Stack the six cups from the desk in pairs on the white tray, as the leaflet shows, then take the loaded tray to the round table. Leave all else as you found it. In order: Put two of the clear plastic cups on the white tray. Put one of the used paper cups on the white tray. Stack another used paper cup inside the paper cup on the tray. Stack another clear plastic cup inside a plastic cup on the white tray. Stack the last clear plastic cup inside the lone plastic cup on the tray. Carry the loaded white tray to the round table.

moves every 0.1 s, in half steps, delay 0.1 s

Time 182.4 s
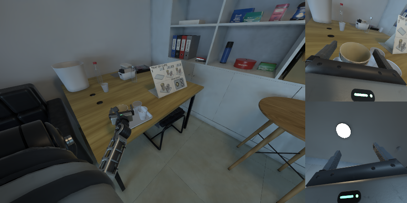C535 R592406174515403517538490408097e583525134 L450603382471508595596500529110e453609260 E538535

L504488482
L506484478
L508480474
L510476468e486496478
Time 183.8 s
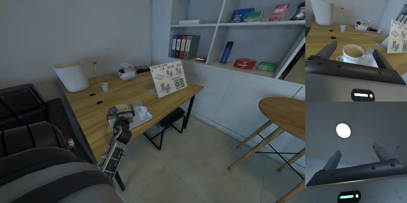C535 R592406174515403517538490408097e583525134 L453593370471508595596500529110e449607251 E538535

L500472500
L498456500
L498446500
L494444506500498500500
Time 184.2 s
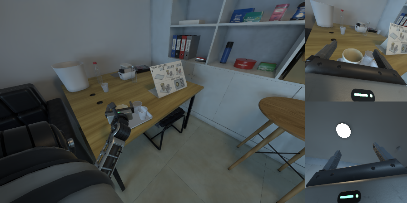C535 R592406174515403517538490408097e583525134 L453585370471508595596500529110e446607255 E538535

L486446514500492500500
L466452528498488500500
L445460543498488498500
L429466559500486498500
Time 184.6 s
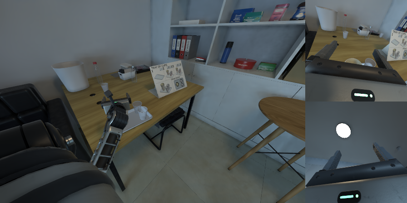C535 R592406174515403517538490408097e583525134 L446574377464509593593500536110e444608269 E538535

L421468567500486500500
L423468565500486500500
L427466557500486500500e485480570
L429466547498488500500
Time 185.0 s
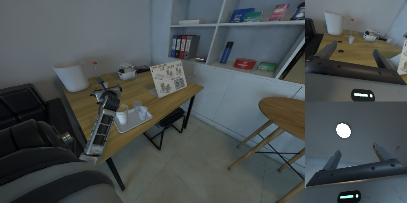C535 R592406174515403517538490408097e583525134 L429567391454509588589500546110e440604286 E538535

L427468539498488500500
L422470533500488500500
L418470529500488498500e477476540
L418470525500488498500
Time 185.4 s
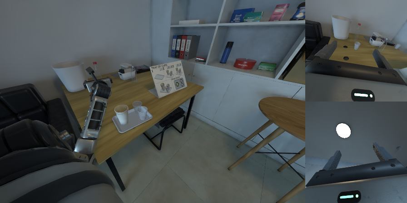C535 R592406174515403517538490408097e583525134 L412560399446511584584499554110e434598297 E538535

L420470519500488500500
L420468517498488500500
L420470517498488500500
L420472515500488500500e478468530
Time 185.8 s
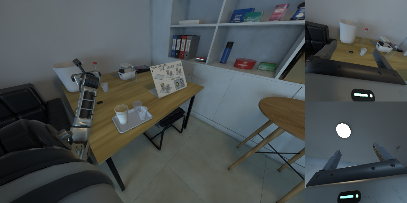C535 R592406174515403517538490408097e583525134 L394553403439511578579500562110e428591304 E538535

L418472513500490500500
L416470511500490500500
L412470507500490500500
L412470501500490500500e474462520
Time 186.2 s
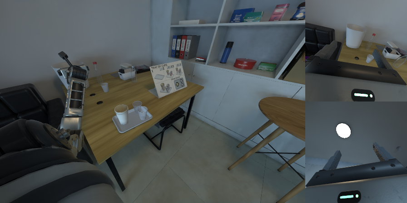C535 R592406174515403517538490408097e583525134 L375546406433512573574500568110e421583309 E538535

L414470497500490500500
L414470495498488500500
L414472493498488498500
L416472491500490498500
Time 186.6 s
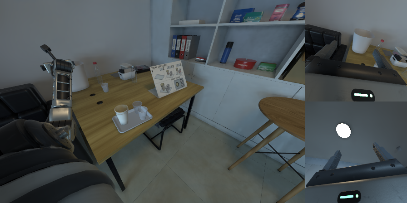C535 R592406174515403517538490408097e583525134 L355540405427513567567500574110e415574313 E538535

L420472487500490500500
L420474483500490500500
L418476481500490500500
L416478481500492500500
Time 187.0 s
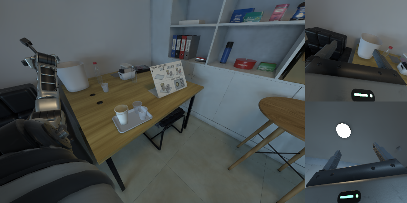C535 R592406174515403517538490408097e583525134 L337534402422513561562499579110e410564314 E538535

L416478479498492500500
L416478475498490500500
L418478473500490500500
L426480473500492500500
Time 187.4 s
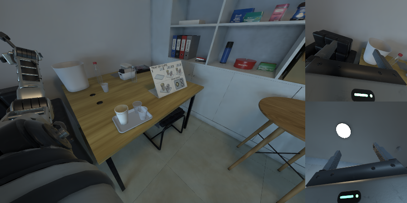C535 R592406174515403517538490408097e583525134 L318529397418514556556500583110e404550315 E538535

L436480475500492500500
L452484479500494500500
L468488486500496500500
L482496492
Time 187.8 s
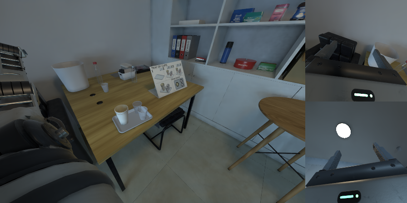C535 R592406174515403517538490408097e583525134 L307526393416514552553499585110e402537314 E538535

L494498496
hold
hold
hold
B504500500
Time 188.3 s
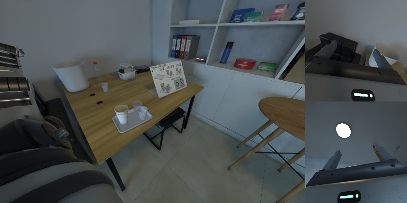C535 R592406174515403517538490408097e583525134 L306526392416514552553500585110e402536314 E538535

B511500500
B520500500
B530500500
B538500500
